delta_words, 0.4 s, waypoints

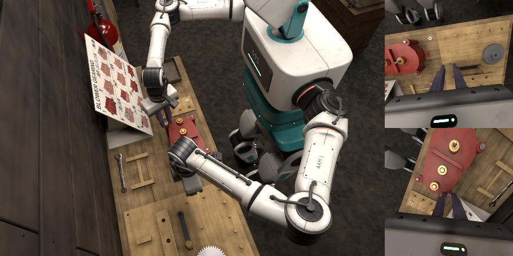R -170 904 594, 0 100 0, -79 0 -61, 21. L -65 860 308, 0 100 1, 30 0 -95, 24. Base. Camera 1824, -6 85 53, 100 7 0

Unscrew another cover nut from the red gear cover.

R right 0 cw 23 L right 0 B500500500
